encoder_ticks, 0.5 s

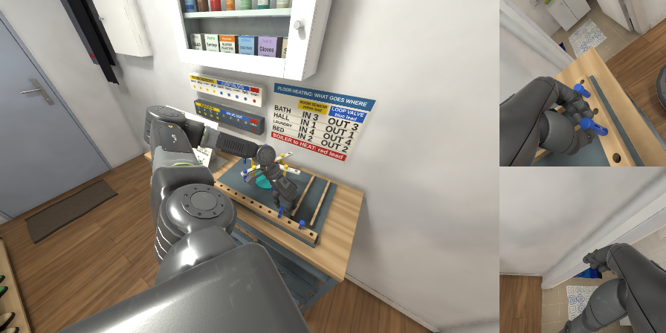R joints 126 22 -74 54 -100 102 -149, 541 -175 609, -1 0 -100, 100 0 -1, 96, tips 15 -12 123, 21 106 124, 4 106 125, -13 107 122, -28 104 102. L joints 67 96 -92 116 115 -42 -59, 299 371 102, 0 0 -100, -50 87 0, 11, tips 14 -34 124, 24 -60 126, 6 -60 125, -10 -40 64, -21 -39 57. Torso joints 392. Base. Head 65 40. Camera 28 79 633, 32 69 -65, 90 -43 0
3480,2299,1202,2662,915,3207,350,96,15,-12,123,21,106,124,4,106,125,-13,107,122,-28,104,102,2811,3146,1006,3371,3361,1572,1372,11,14,-34,124,24,-60,126,6,-60,125,-10,-40,64,-21,-39,57,392,0,0,2048,2785,2509

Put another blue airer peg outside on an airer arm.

3481,2298,1200,2662,916,3205,351,96,15,-12,123,21,106,124,4,106,125,-13,107,122,-28,104,102,2945,3073,1133,3169,3409,1307,1412,0,17,-49,119,22,-51,123,6,-53,123,-10,-40,58,-21,-40,53,392,0,0,2048,2785,2509
